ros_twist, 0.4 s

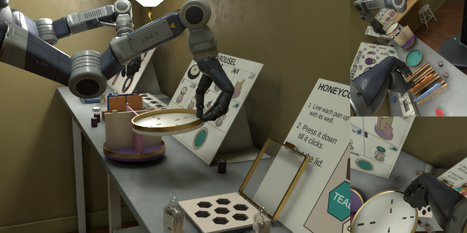R 614 -240 163, -38 6 -92, 91 -15 -39, 0, tips 15 38 124, 20 54 126, 4 53 124, -12 47 121, -28 51 109. L 491 338 177, 0 0 -100, -2 100 0, 16, tips 15 -31 124, 21 -62 125, 4 -62 125, -13 -63 122, -27 -65 109. Base. Camera 317 -1242 431, 21 94 -25, 98 -22 0

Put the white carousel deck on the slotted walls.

right_twist: {linear: {x: -0.053, y: 0.158, z: 0.087}, angular: {x: 0.03, y: 0.11, z: -0.32}}
right_gripper: {position: 0.000}
right_thumb: {thumb_x: 0.000, thumb_y: 0.000, thumb_z: 0.000}
right_index: {index_x: 0.000, index_y: 0.000, index_z: 0.000}
right_middle: {middle_x: 0.000, middle_y: 0.000, middle_z: 0.000}
right_ring: {ring_x: 0.000, ring_y: 0.000, ring_z: 0.000}
right_little: {little_x: 0.000, little_y: 0.000, little_z: 0.000}
left_twist: {linear: {x: 0.000, y: 0.000, z: 0.000}, angular: {x: 0.00, y: 0.00, z: 0.00}}
left_gripper: {position: 0.016}
left_thumb: {thumb_x: 0.000, thumb_y: 0.000, thumb_z: 0.000}
left_index: {index_x: 0.000, index_y: 0.000, index_z: 0.000}
left_middle: {middle_x: 0.000, middle_y: 0.000, middle_z: 0.000}
left_ring: {ring_x: 0.000, ring_y: 0.000, ring_z: 0.000}
left_little: {little_x: 0.000, little_y: 0.000, little_z: 0.000}
cmd_vel: {linear: {x: 0.000, y: 0.000}, angular: {z: 0.000}}
